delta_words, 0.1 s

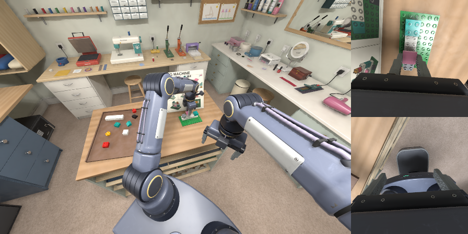R 168 429 212, 0 100 0, 82 0 -57, 110. L 94 622 594, 0 100 0, 31 0 -95, 31. Base. Camera 691, 0 75 66, 100 0 0

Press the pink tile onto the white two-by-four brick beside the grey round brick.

R right 0 tipaway 0 L down 3 close 31 B500500500
